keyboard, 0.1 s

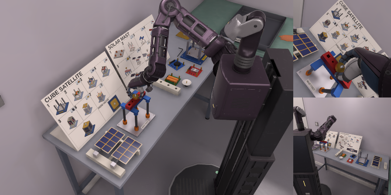R -52 912 904, 1 100 0, -94 1 33, 31, tips 13 18 104, 20 61 105, 6 62 105, -9 33 49, -19 34 45. Base. Camera 1099, 0 71 70, 100 0 0

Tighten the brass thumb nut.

> w1 q11 index 0 1 0
